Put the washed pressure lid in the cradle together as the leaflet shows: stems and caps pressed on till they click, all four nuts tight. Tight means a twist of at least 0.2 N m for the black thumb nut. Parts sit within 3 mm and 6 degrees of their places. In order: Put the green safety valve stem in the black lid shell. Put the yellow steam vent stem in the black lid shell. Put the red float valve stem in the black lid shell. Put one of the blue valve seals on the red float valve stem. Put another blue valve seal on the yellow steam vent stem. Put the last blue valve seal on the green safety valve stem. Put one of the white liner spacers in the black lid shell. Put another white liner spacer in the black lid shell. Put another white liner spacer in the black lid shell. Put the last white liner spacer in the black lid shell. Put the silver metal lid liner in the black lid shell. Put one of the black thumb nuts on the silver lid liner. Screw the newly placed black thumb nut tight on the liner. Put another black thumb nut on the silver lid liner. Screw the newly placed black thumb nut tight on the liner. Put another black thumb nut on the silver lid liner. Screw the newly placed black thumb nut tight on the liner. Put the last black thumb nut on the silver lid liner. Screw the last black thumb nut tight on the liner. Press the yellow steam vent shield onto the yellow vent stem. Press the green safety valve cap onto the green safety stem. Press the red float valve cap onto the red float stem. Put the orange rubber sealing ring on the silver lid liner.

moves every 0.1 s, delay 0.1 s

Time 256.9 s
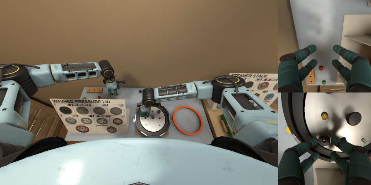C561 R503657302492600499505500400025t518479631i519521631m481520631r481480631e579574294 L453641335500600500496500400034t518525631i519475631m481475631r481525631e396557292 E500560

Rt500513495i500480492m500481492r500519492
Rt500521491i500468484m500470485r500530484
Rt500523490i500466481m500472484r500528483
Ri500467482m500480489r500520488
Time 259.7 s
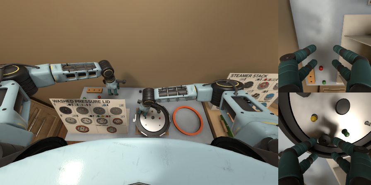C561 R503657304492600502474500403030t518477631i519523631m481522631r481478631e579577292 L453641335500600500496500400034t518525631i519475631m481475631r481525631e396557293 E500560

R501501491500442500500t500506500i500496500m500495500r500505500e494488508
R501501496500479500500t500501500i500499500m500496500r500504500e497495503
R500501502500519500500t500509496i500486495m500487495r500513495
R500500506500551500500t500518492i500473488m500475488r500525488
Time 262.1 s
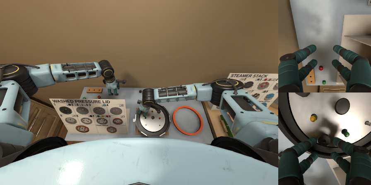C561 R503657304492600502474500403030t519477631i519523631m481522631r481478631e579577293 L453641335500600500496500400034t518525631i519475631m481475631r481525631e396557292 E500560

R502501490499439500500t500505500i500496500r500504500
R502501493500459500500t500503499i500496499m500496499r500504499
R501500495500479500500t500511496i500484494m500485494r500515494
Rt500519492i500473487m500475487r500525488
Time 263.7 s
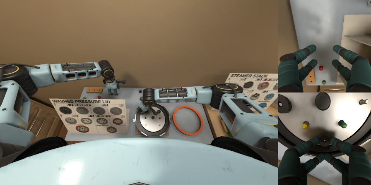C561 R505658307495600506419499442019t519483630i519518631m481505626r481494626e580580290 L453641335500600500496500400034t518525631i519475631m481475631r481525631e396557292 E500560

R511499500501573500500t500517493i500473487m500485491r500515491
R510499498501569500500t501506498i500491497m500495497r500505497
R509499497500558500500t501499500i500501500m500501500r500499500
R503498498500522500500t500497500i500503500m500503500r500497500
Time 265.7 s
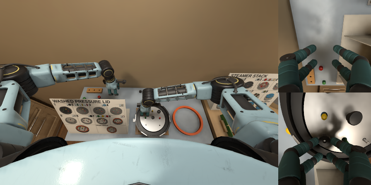C561 R503658303492600499503500400021t519482630i519519631m481511628r481489628e578575294 L453641335500600500496500400034t518525631i519475631m481475631r481525631e396557293 E500560

R506500508501573500500t500523489i500464479m500478486r500522486e505515490
R508499507501573500500r500521487e505516488
R509499505501574500500e504517487
R510500503500574500500e503517487
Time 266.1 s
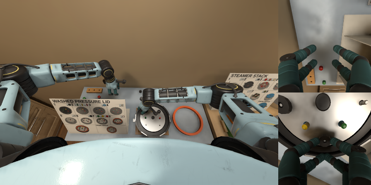C561 R505657306495600506419500442019t519483630i519518630m481505626r481495626e580580291 L453641335500600500496500400034t518525631i519475631m481475631r481525631e396557292 E500560

R511499501500573500500t500517493i500472486m500484491r500516491
R510499499501569500500t500506498i500490497m500494497r500506497
R508499497501558500500t500499500i500501500m500501500r500499500
R503499498501521500500t500497500i500503500m500503500r500497500
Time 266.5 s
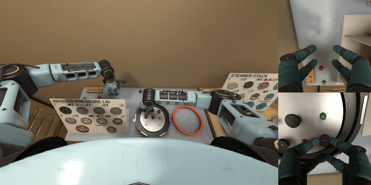C561 R509657307502600508403500524020t519482630i519519631m481506626r481494626e581586286 L453641335500600500496500400034t518525631i519475631m481475631r481525631e396557292 E500560

R497498499500481500500t500497500i500504500m500503500r500497500
R492498500500450500500
R490499499500434500500i500501500e498482515
R490500497500428500500m500501500r500499500e498480515
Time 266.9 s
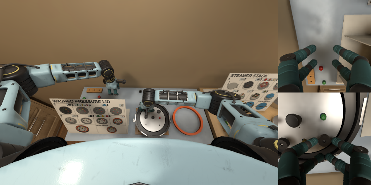C561 R508657307500600508400500502028t519478630i519522631m481509626r481491626e581586286 L453641335500600500496500400034t518525631i519475631m481475631r481525631e396557293 E500560

R491500494500427500500i500499500e497480515
R492500493500427500500i500499500m500507502r500493502
R494499491500427500500i500501500m500509503r500492503
R495499490500426500500i500501500
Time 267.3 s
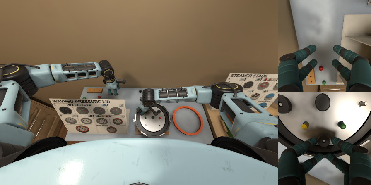C561 R504657305494600505435500424028t519478630i519522631m481512627r481488627e580580291 L453641335500600500496500400034t518525631i519475631m481475631r481525631e396557293 E500560

R497499489500427500500t500503501i500496500m500503503r500497503
R499500489499431500500
R501501490499439500500t500498501
R501501493500459500500t500504498i500494498m500495498r500505498
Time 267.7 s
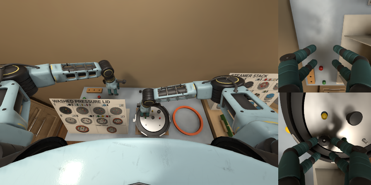C561 R503657302492600499505500400025t519479631i519520631m481517630r481483630e578574295 L453641335500600500496500400034t518525631i519475631m481475631r481525631e396557292 E500560

R501500496t500513495i500480492m500481492r500519492
R501499498500493500500t500524489i500467482m500468482r500532482
Rt500524489i500465480m500471482r500529482
Rt500523490i500467481m500478487r500522487
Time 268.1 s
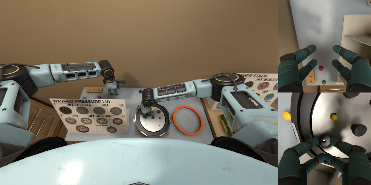C561 R503658301493600496541500409019t519482630i519517630m481505626r481495626e577572296 L453641335500600500496500400034t518525631i519475631m481475631r481525631e396557293 E500560

Rt500521491i500469483m500481488r500519488
Rt500519493i500471485m500483490r500517490
Rt500517494i500473487m500485492r500515492
Rt500516494i500474488m500486493r500514493
Rt500515495i500477490m500488494r500511494
Rt500513495i500479491m500491495r500509495
R502499498t500511496i500481492m500493496r500507496
Rt500510496i500483493m500494497r500506497
Rt500509497i500484494m500495498r500505498
R501499499r500504498
R501499500500511500500t500516494i500475489m500487493r500513493
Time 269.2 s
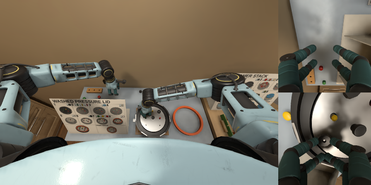C561 R504658300493600496541500409020t519481630i519517630m481506627r481494627e578572296 L453641335500600500496500400034t518525631i519475631m481475631r481525631e396557292 E500560

R500499503500530500500t500523489i500466480m500477485r500523485
R500499506500550500500t500524489i500465480
R501499509500563500500m500477485r500523485e504511493
R504499510500570500500
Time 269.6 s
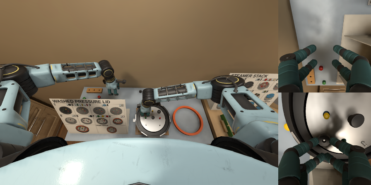C561 R503658302492600499503499400018t519482630i519516630m481505627r481495627e578574294 L453641335500600500496500400034t518525631i519475631m481475631r481525631e396557292 E500560

R506499510501573500500i500466480
R508499509501574500500t500523490i500467481m500478486r500522486
R510498507500574500500
R511498505500574500500t500522491i500467482m500479487r500521487
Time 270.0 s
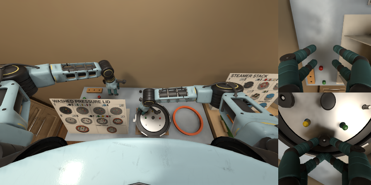C561 R505658306494600506426499433018t519482630i519517631m481505627r481495627e580579291 L453641335500600500496500400034t518525631i519475631m481475631r481525631e396557292 E500560

R512498502500574500500
R511498500500572499500t500511496i500482493m500489494r500511494e500516488
R510498498500567499500t500499500i500499500m500499500r500500499e499514489
Rt500497500i500502500m500502500r500498500e499508494
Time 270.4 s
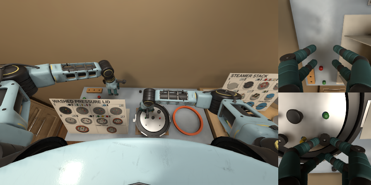C561 R508657307500600508400499504019t519483630i519518631m481505627r481495627e581586286 L453641335500600500496500400034t518525631i519475631m481475631r481525631e396557292 E500560

R500498499501501500500t500496500i500504499m500504500r500496500
R495498500501463500500t500496500i500504499m500504500r500496500
R492498500500440500500i500502500r500497500
R491499498500431500500t500501500i500502500m500509502r500491502
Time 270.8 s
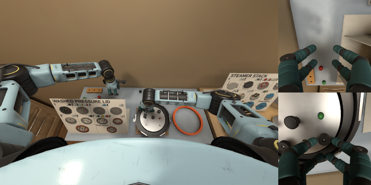C561 R508657308501600508401500512029t519477631i519522631m481509628r481490627e581587286 L453641335500600500496500400034t518525631i519475631m481475631r481525631e396557293 E500560

R490499495500427500500t500501500m500511503r500490503e497481515
R491499493500426500500t500500501m500510503r500490503e496480515
R492499492500426500500m500507502r500493502
R494500490500427500500t500499500
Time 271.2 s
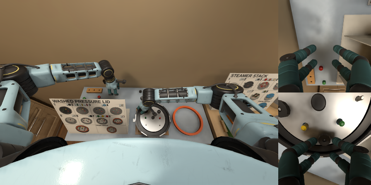C561 R505657306494600506427500432030t519477631i519523631m481520630r481480630e580580290 L453641335500600500496500400034t518525631i519475631m481475631r481525631e396557292 E500560

R496500489500427500500r500497501
R499500489500429500500t500506499i500496500m500495500r500504500
R501500490499433500500t500505500m500495500
R501501493499459500500t500504500i500496500m500495500r500505500
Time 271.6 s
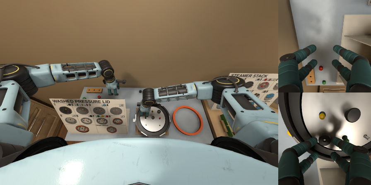C561 R503657303492600501495500400028t519478631i519522631m481521631r481478631e579575294 L453641335500600500496500400034t518525631i519475631m481475631r481525631e396557292 E500560

R500501499500500500500t500499500i500500501m500499500r500502500
R500500504500537500500t500509497i500486496m500487495r500513496
R501500508500560500500t500518492i500473487m500474487r500525487
R503500509500569500500t500524488i500464479m500467480r500532480e504514491
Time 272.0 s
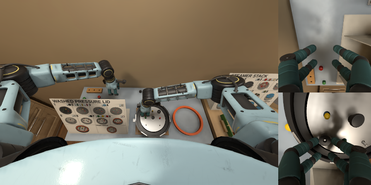C561 R503657302492600499512500401023t519481631i519520631m481515630r481485630e578574295 L453641335500600500496500400034t518525631i519475631m481475631r481525631e396557292 E500560

R505500509500573500500t500523489m500477486r500522486e504514491
R507500508501574500500t500524489i500464479m500478486r500522486
R508499506501574500500
R510499503500574500500t500523489
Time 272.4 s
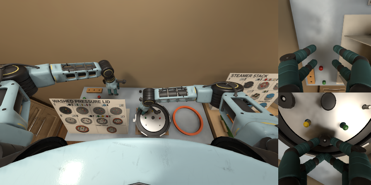C561 R505657306494600505433499426019t519483630i519518631m481504626r481494626e580579291 L453641335500600500496500400034t518525631i519475631m481475631r481525631e396557292 E500560

R510499501500574500500
R510499499500571500500t500512496i500480492m500488494r500512494
R510499498500566500500t501500500i500500499m500500499r500500499
Rt500498500i500502500m500502500r500498500
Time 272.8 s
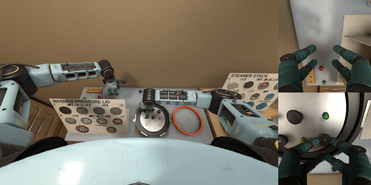C561 R508657307501600508401499515020t519482630i519519631m481505626r481494626e581586286 L453641335500600500496500400034t518525631i519475631m481475631r481525631e396557292 E500560

R500498499501501500500t500496500i500504500m500504500r500496500e499497503
R494498500501463500500i500503500
R491498500500440500500
R490499498500431500500i500501500m500509502r500493502
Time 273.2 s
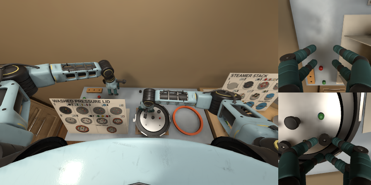C561 R509657307501600508402499521028t519479630i519522631m481508627r481490627e581586286 L453641335500600500496500400034t518525631i519475631m481475631r481525631e396557293 E500560

R491499496500428500500m500511503r500490503
R492499493500427500500t500499500m500511503r500490503
R493499492500426500500t500499501m500508503r500492503e496480514
R495499491500426500500m500505502
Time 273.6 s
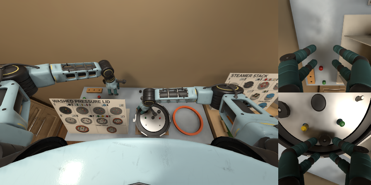C561 R505657306494600506427500432030t519478630i519523631m481519629r481481629e581581290 L453641335500600500496500400034t518525631i519475631m481475631r481525631e396557292 E500560

R497500490500426500500m500503501r500497501
R499500489500429500500t500505500i500496500m500496500r500504500
R500500489500434500500
R501500491500448500500t500505500i500496500
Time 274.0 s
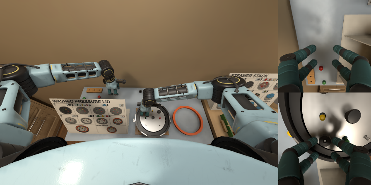C561 R504657302492600499505500400026t519480631i519522631m481520631r481479631e579574294 L453641335500600500496500400034t518525631i519475631m481475631r481525631e396557292 E500560

R502500494500470500500t500501500i500499500m500499500r500501500
Rt500510496i500485495m500487495r500513495
R500500498500497500500t500519492i500472488m500474488r500526488
Rt500518492i500475488m500477489r500523489
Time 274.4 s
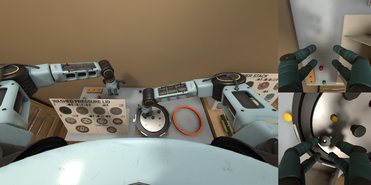C561 R504657301492600497540500409021t519482631i519519631m481512629r481488629e578572296 L453641335500600500496500400034t518525631i519475631m481475631r481525631e396557292 E500560

Rt500518492i500474488m500486493r500514493
R500499500500511500500t500523490i500467483m500481489r500519489
R499500503500530500500t500525489i500465481m500479487r500521487
R499500505500549500500t499522490i500468483m500482489r500518489
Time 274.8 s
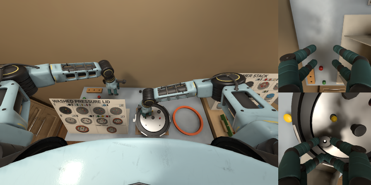C561 R504657301492600497534500406019t519483630i519518630m481505626r481495626e578572296 L453641335500600500496500400034t518525631i519475631m481475631r481525631e396557292 E500560

R501500507500563500500t499516494i500476489m500490495r500510495e504512492
R503500508500570500500
R504500509501573500500t500518493i500473487m500487493r500513493
R506500508501574500500t500520491i500470485m500484491r500516491
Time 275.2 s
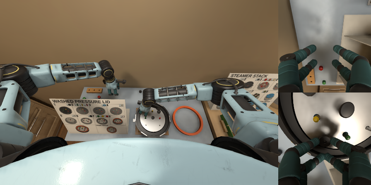C561 R504658304493600502462499408020t518483630i519518630m481505626r481494626e579576293 L453641335500600500496500400034t518525631i519475631m481475631r481525631e396557292 E500560

R508500507501574500500t501522490i500468483m500482489r500518489
R510500505500574500500i500467482m500481488r500519488
R510500504500574500500t500522490r500519489e502516488
R510500501500571500500t500511496i500482493m500490495r500510495e501515488
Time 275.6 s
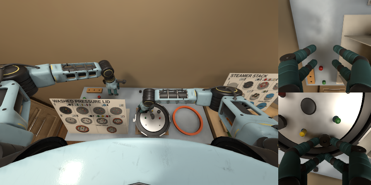C561 R507658307498600507404500472019t519483630i519518630m481505626r481495626e581583289 L453641335500600500496500400034t518525631i519475631m481475631r481525631e396557293 E500560

R510500499501567500500t499500500i500499500m500501500r500499500e500515488
R506500498501541500500t500498500i500502500m500502500r500498500
R500499499501501500500t500496500i500504500m500504500r500496500
R494498500500463500500t500496500i500504500m500504500r500496500
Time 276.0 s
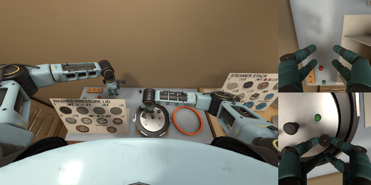C561 R510658307503600508407500537024t519480631i519521631m481507627r481492627e581588285 L453641335500600500496500400034t518525631i519475631m481475631r481525631e396557293 E500560

R490498500500440500500
R489499498500431500500t500499500i500501500m500509502r500491502
R490499495500428500500m500510503r500490503e497481515
R492499493500427500500m500510503r500490503e497480515
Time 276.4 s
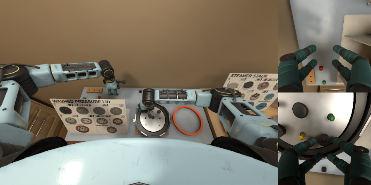C561 R507657307498600508402500481030t519477631i519524631m481512627r481488627e580584288 L453641335500600500496500400034t518525631i519475631m481475631r481525631e396557292 E500560

R493499491500426500500t500499500
R495499490500426500500m500504501r500496501
R496499489500426500500m500503501r500497501
R498499489500429500500t500504500i500495500m500497501r500503501
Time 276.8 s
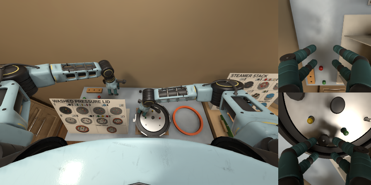C561 R504657304493600504453500412031t519477631i519523631m481521630r481479630e579577293 L453641335500600500496500400034t518525631i519475631m481475631r481525631e396557293 E500560

R500500490500434500500
R501501494t500504500m500496500r500504500
R501501499499499500500t500499500i500495500m500495500r500505500
R500500504500537500500t500505499i500492498m500493498r500507498
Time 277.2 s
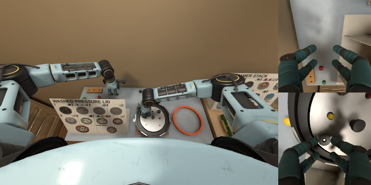C561 R503657301492600498529500404025t519479631i519520631m481519631r481481631e578573295 L453641335500600500496500400034t518525631i519475631m481475631r481525631e396557292 E500560

R501500508500560500500t500514495i500478491m500480491r500521491e504512493
R503501509500570500500t500523489i500468482m500470482r500530482e504514491
R504501509500573500500t500524488i500467480m500473483r500527483
R507500508500574500500t500524489i500465479m500477486r500522486
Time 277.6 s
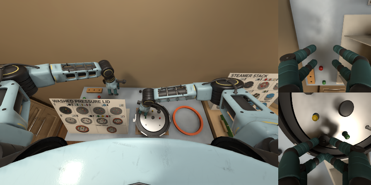C561 R504657304493600503461500408019t519482630i519517630m481505626r481495626e579576293 L453641335500600500496500400034t518525631i519475631m481475631r481525631e396557292 E500560

R509500506501574500500m500478486
R510499504501574500500
R511499501501573500500
R511500499501571500500t500512496i500481492m500488494r500512494e502515488
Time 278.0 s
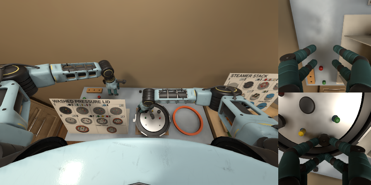C561 R506658307498600507404500472019t518482630i519517630m481505626r481495626e580583289 L453641335500600500496500400034t518525631i519475631m481475631r481525631e396557292 E500560

R511500497500567500500t501500500i500499500m500499500r500500499
R507499497500541500500t500498500i500502500m500502500r500498500
R501498499500501500500t500496500i500504500m500504500r500496500
R495498500501463500500
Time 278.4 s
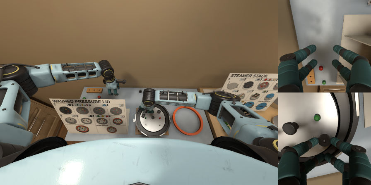C561 R509658307503600507407500537024t519480630i519519631m481507627r481492627e581587285 L453641335500600500496500400034t518525631i519475631m481475631r481525631e396557293 E500560

R492499500501440500500t500499500
R490499498500430500500t500502500
R490499496500427500500
R491499494500427500500t500500501i500501500m500508502r500493502
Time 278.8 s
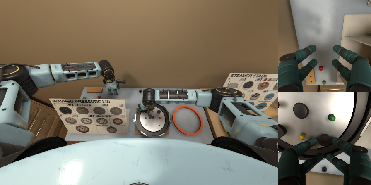C561 R507657307498600508402500480027t518478630i519521631m481509627r481490627e581584288 L453641335500600500496500400034t518525631i519475631m481475631r481525631e396557293 E500560

R493499492500427500500t500498501m500511503r500490503e496480514
R495499490500427500500i500501500m500509503
R497499489500426500500
R499499488500429500500t500505500i500496500m500499502r500501502
